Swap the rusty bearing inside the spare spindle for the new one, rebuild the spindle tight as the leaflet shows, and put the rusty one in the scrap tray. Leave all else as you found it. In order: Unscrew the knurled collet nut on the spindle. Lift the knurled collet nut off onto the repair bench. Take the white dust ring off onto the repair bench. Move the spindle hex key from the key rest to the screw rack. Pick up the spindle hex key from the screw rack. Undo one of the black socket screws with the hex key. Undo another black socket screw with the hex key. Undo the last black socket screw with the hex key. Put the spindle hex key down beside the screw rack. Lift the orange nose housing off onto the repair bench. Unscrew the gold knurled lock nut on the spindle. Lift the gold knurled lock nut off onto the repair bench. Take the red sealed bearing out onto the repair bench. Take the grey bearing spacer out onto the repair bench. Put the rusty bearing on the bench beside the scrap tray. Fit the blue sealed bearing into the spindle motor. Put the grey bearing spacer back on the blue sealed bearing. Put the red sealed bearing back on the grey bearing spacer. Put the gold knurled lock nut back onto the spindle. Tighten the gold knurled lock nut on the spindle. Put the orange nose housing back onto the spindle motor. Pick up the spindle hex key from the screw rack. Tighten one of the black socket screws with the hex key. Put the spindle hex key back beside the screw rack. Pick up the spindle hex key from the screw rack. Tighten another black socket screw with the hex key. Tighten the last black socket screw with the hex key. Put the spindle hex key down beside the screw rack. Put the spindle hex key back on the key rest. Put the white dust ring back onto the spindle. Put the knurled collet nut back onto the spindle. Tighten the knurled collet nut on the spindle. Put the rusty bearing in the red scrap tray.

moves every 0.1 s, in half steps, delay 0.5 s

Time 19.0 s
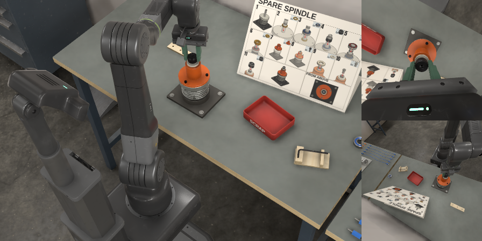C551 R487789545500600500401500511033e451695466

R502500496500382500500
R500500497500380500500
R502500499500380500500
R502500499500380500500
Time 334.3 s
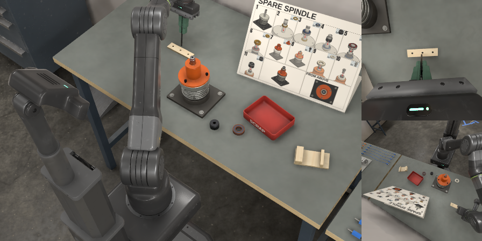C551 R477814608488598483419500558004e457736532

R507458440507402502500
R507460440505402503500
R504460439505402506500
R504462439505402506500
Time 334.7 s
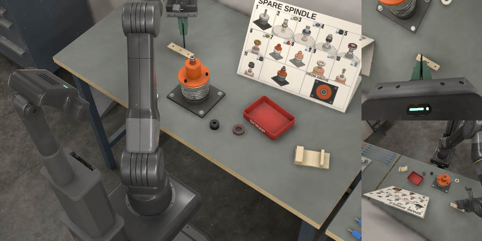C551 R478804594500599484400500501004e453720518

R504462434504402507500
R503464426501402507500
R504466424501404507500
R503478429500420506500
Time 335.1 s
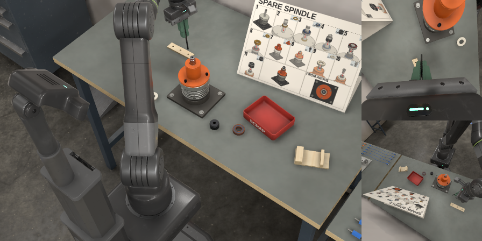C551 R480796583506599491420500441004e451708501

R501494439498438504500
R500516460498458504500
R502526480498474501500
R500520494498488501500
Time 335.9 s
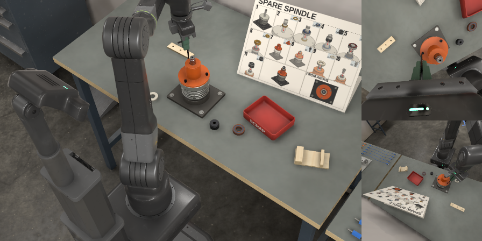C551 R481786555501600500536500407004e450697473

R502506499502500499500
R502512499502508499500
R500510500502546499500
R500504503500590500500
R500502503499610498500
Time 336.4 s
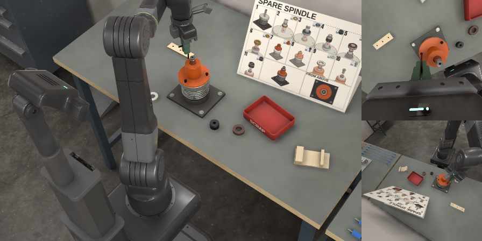C551 R481789555500600500541500409004e451697474

R501502502499612498500
R504502502500612500500
R504502502500614500500
R506502500500614500500
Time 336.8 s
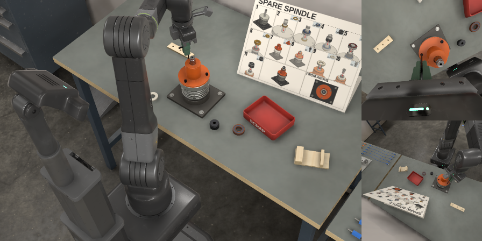C551 R481791555501600501528501404004e451697474

R504502499499612498500
R506502498500612500500
R506502498498614501500
R506502495498614501500
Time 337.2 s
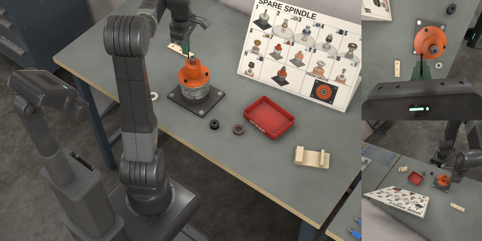C551 R481791556501600500448501414004e451697476

R505502493497614500500
R505502493500612500500
R504502492500612500500
R502502493498614501500
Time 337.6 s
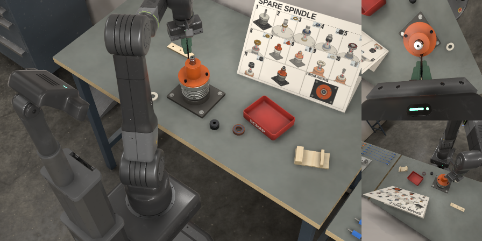C551 R482791557501600500402501481004e451698477

R501502492498614501500
R501502492498614501500
R498502491500612500500
R498502491500612500500
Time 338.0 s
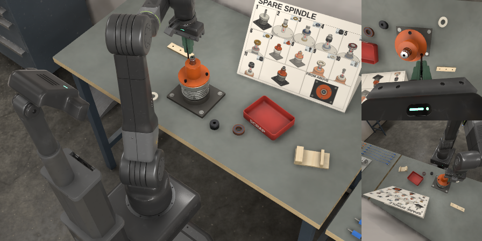C551 R483791557500600500421500561004e452698477

R496502493500614500500
R496502493498614501500
R495502494498612501500
R493502495500612500500
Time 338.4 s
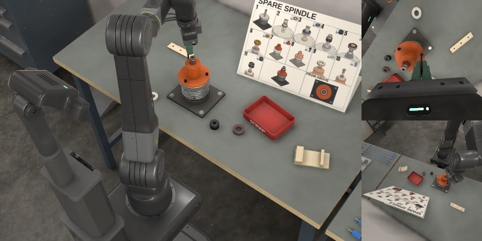C551 R484791556499600500493500600004e452698476

R495502497500606500500
R497502497501566502500
R499502498501524502500
hold
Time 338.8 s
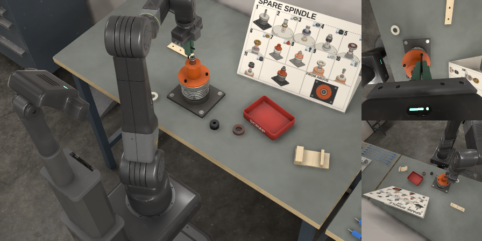C551 R484791554500600501562500578004e451697475

hold
R499494498
R500488497500492500500
R502486499500450500500
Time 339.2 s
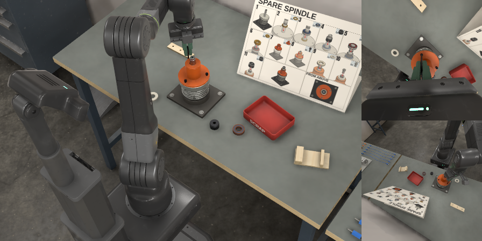C551 R483791554500600501600500510004e451697474

R504494499498406501500
R506498500498386501500
R505498503500382500500
R503498503500382500500
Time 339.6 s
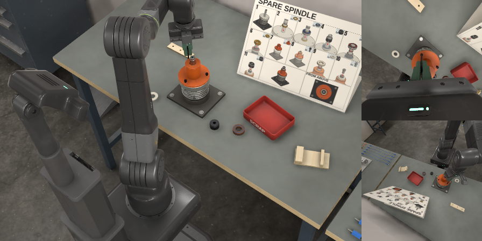C551 R483791554500600501600500508004e451697474

R501500502500382500500
R500500503500382500500
R500500503500382500500
R498500504500382500500
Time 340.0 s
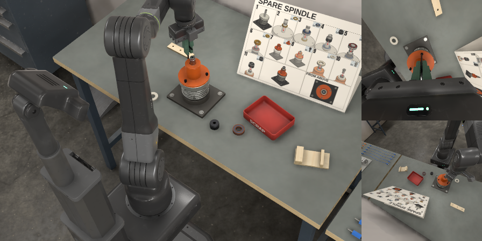C551 R483789554499600500586501551004e451697474

R498498504500382500500
R497498503500382500500
R496498501498380501500
R497498500498380501500
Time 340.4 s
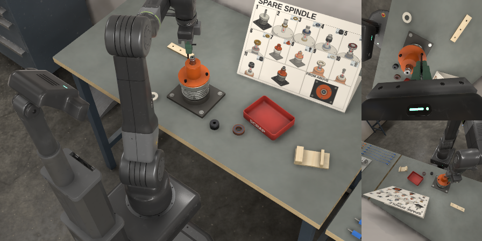C551 R484789555499600500515500599004e452697475

R496500498500382500500
R495500497500382500500
R495498497500382500500
R495498497500382500500
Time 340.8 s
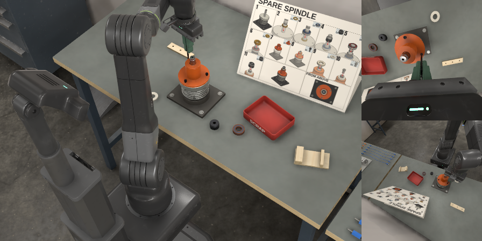C551 R483789556500600499426500567004e452698476

R496498495501382502500
R498498494500382500500
R498500494500382500500
R496500493500380500500
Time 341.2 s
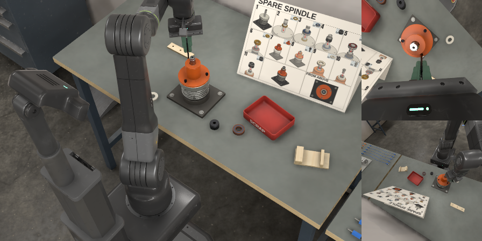C551 R482789556500600499401500485004e451698476

R499498493500380500500
R502498493501382502500
R502498493501390502500
R502498496500430500500
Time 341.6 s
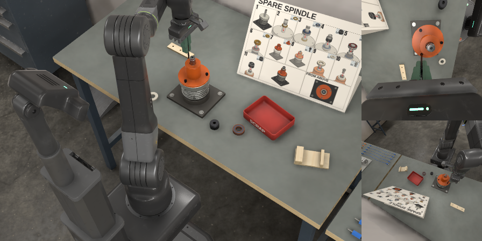C551 R482789556501600499449500414004e451697475

R500498497500474500500
hold
hold
R500506497
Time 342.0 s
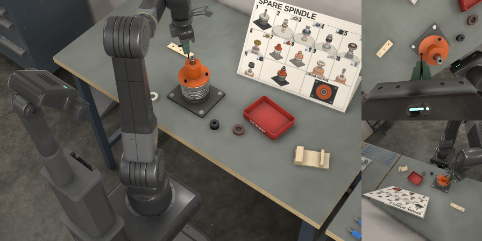C551 R481789555501600500524500403004e451697474

R499514498500508500500
R498510501500548500500
R498504501500592500500
R500502503500614500500
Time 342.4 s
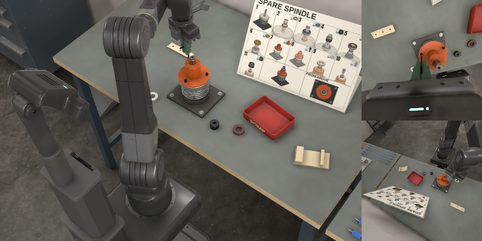C551 R482789555500600500561500421004e451697474

R500502503500618500500
R501502504499620498500
R503502503499620498500
R504502502500618500500
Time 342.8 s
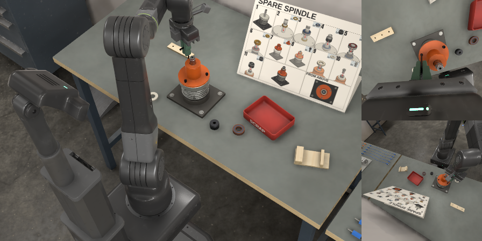C551 R481791555500600501556500417004e451697474

R506502500500618500500
R506502500500620500500
R506502498500620500500
R505502496500618500500
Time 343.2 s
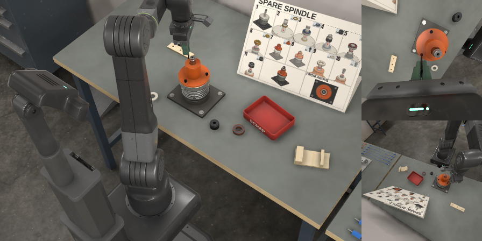C551 R481791556501600500466500406004e451697476

R505502496500618500500
R506502495498620501500
R505502493498620501500
R504502492500618500500
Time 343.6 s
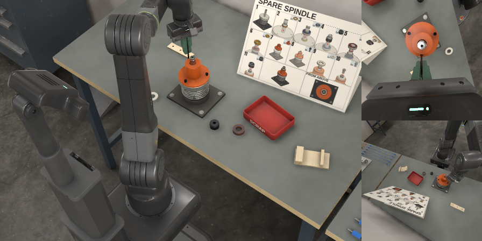C551 R482791557500600499410500456004e451698477

R501502492500618500500
R501502492498620501500
R499502493498620501500
R498502491500618500500
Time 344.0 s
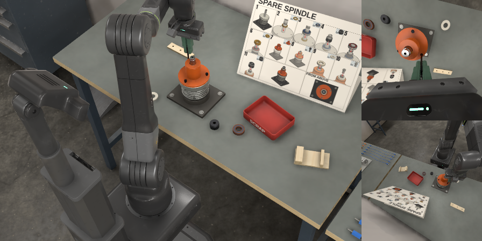C551 R483791557500600500414500552004e452698477

R496502493500618500500
R496502493501620502500
R495502494501620502500
R493502495500618500500
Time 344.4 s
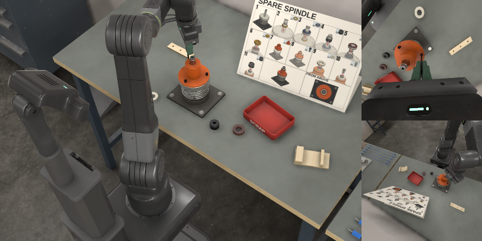C551 R484791556500600500475500597004e452698476

R495502497498610501500
R496502498498570501500
hold
R499502498500504500500
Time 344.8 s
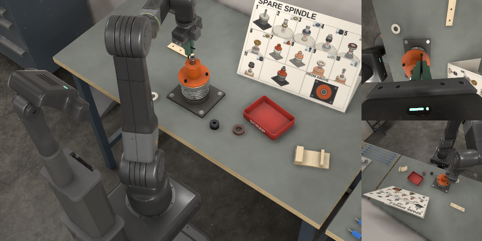C551 R484791554500600501567500574004e452697475

hold
hold
R500494497
R500488497501490502500
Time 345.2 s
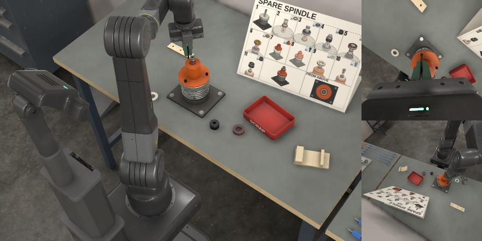C551 R483791554500600501600500510004e451697474

R502488499501450502500
R504494499500406500500
R506498500500386500500
R504498502500382500500
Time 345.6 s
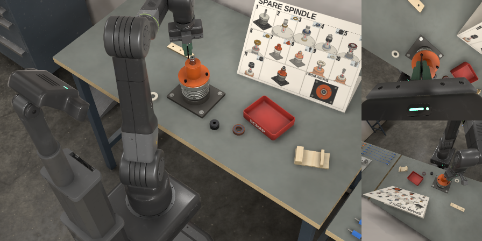C551 R483791554500600501600500507004e451697474

R503498503500382500500
R503500503500382500500
R501500504500382500500
R500500503500382500500
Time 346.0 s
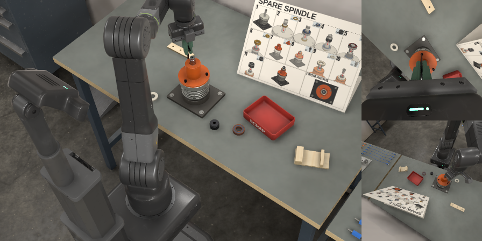C551 R483790554499600501591500542004e451697474

R500498503500382500500
R497498503500382500500
R497500503500382500500
R496500501500380500500
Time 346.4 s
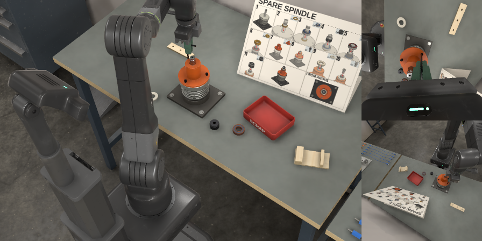C551 R484790555499600500526500597004e452697475

R496498501500380500500
R494498500500382500500
R495498497500382500500
R495498497500382500500
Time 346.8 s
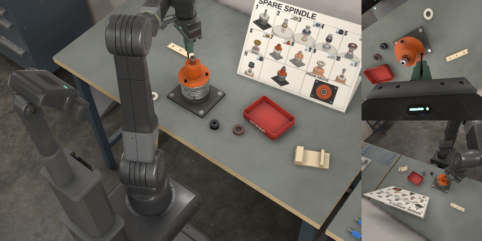C551 R484790556499600499451500587004e452698476

R496498495500382500500
R496500495500382500500
R496500495500382500500
R496498493500380500500
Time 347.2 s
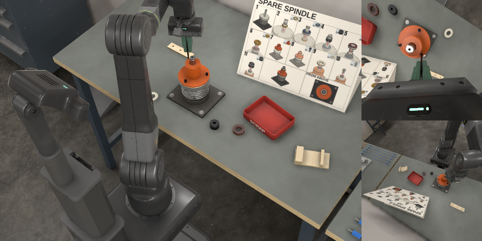C551 R483790557500600499402500517004e451698477

R499498493500380500500
R499498493500382500500
R502500493500382500500
R502498493501390502500
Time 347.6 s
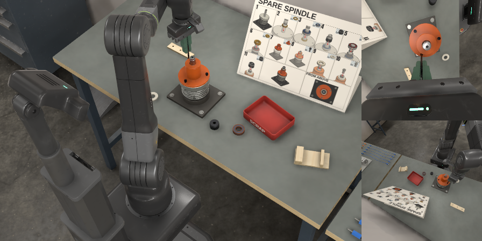C551 R482790556501600499424500435004e451698476

R502498496501430502500
hold
R500500497500496500500
hold
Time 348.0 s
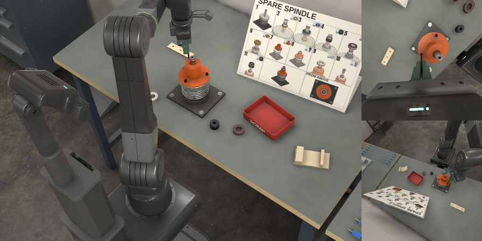C551 R481790555501600500502500400004e451697475

hold
R499506498
R499510498500508500500
R498508501500548500500
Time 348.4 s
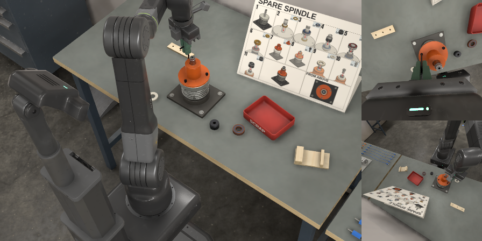C551 R482790555500600501561500421004e451697474

R498502501500592500500
R500500503500614500500
R500500503500618500500
R501502504499618498500
R503502503499618498500
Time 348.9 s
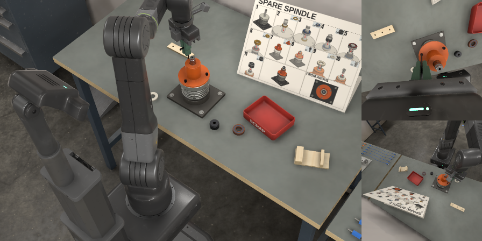C551 R481791555500600501560500420004e451697474

R504502502500618500500
R506500500500618500500
R504502499500620500500
R504502499500620500500
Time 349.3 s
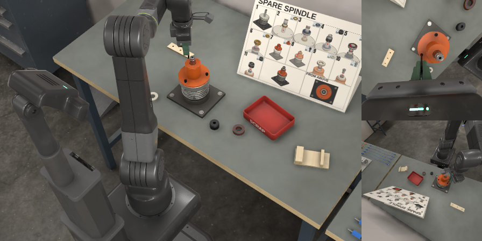C551 R481791556501600500487500401004e451697475

R506502498500618500500
R505502496500618500500
R505502493500618500500
R505502493500618500500
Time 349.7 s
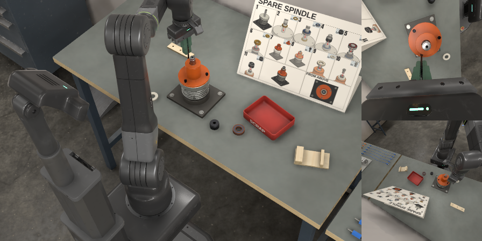C551 R482791557500600499416500446004e451698477

R502502493498620501500
R502502493498620501500
R501502492500618500500
R499502493501618502500
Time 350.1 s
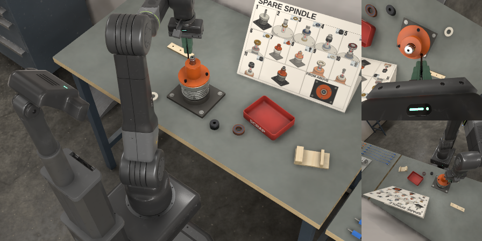C551 R483791557500600499405500532004e452698477

R498502491501618502500
R496502493500618500500
R495502494500618500500
R495502494500620500500
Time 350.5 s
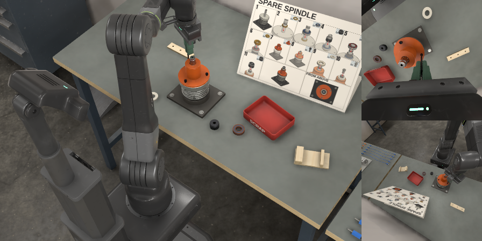C551 R484791556500600499464500593004e452698477

R495502497501620502500
R495502497501610502500
R496502498500568500500
R499502498500526500500
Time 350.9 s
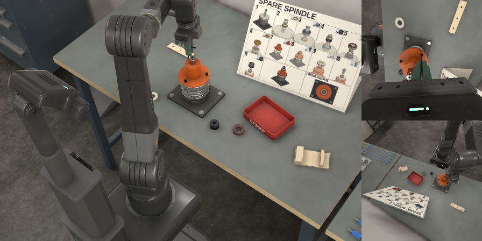C551 R484791555499600501539500592004e452697475

hold
hold
R499494498
R499488498500490500500
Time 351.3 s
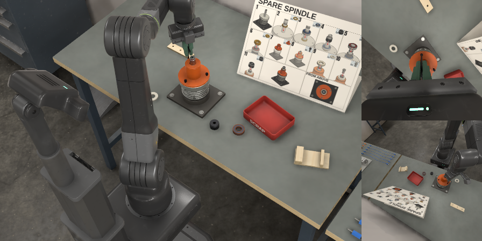C551 R483791554500600501598500519004e451697474

R502486499500450500500
R504494499501406502500
R506498500500386503500
R504500502500382500500
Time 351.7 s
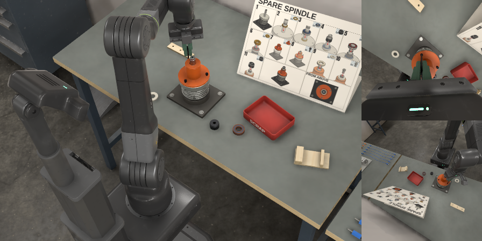C551 R483791554500600501600500508004e451697474

R503498503500382500500
R503498503500382500500
R503498503500382500500
R500500503500382500500
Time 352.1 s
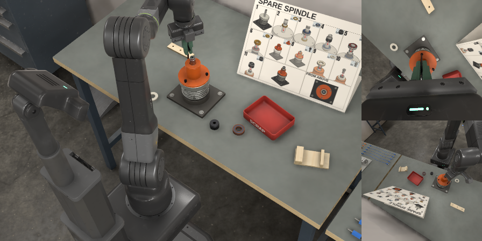C551 R483790554500600501591500542004e451697474

R498500504500382500500
R498500504500382500500
R497498503500380500500
R496498501500380500500
